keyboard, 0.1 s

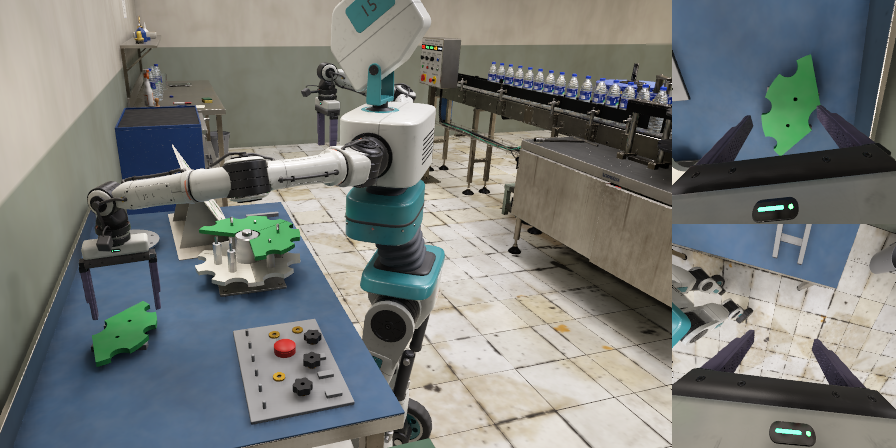R -29 440 1877, 0 100 0, -37 0 93, 108. L -464 613 1020, 1 100 0, -94 1 -34, 120. Base. Camera 699, 0 37 93, 100 -1 0

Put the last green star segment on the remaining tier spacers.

L> a4 f8 s8 q2
